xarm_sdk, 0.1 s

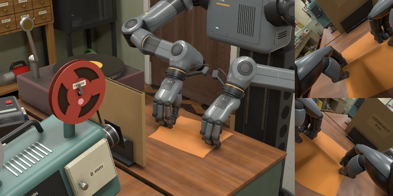R 536 68 878, 1 4 -100, 99 17 2, 10, tips 17 31 124, 24 57 125, 6 58 125, -13 54 121. L 523 225 877, 1 -4 -100, -100 -7 -1, 16, tips 17 -28 123, 25 -60 125, 6 -60 124, -13 -57 121. Camera 1504 979 1584, -63 -66 -42, -72 70 -2
right.set_servo_cartesian([536.0, 68.3, 877.9, 178.8, -2.4, 99.6])
right.set_gripper_position(85)
right.move_thumb(16.7, 31.4, 124.4)
right.move_index(24.4, 57.5, 125.4)
right.move_middle(5.6, 57.5, 125.0)
right.move_ring(-13.2, 54.0, 121.5)
left.set_servo_cartesian([522.7, 225.1, 876.6, -179.7, -2.5, -85.7])
left.set_gripper_position(138)
left.move_thumb(16.8, -28.0, 123.2)
left.move_index(24.7, -60.5, 124.6)
left.move_middle(5.6, -59.7, 123.9)
left.move_ring(-13.4, -56.9, 121.2)

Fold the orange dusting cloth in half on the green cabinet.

right.set_servo_cartesian([536.8, 67.6, 875.2, 178.9, -2.3, 99.6])
right.set_gripper_position(0)
right.move_thumb(16.7, 39.0, 123.4)
right.move_index(23.4, 50.0, 124.4)
right.move_middle(5.6, 51.5, 124.5)
right.move_ring(-12.7, 48.0, 120.5)
left.set_servo_cartesian([523.5, 225.9, 875.4, -179.7, -2.5, -85.7])
left.set_gripper_position(71)
left.move_thumb(16.8, -32.1, 123.2)
left.move_index(24.7, -55.5, 124.6)
left.move_middle(5.6, -55.7, 123.9)
left.move_ring(-12.4, -50.8, 121.3)
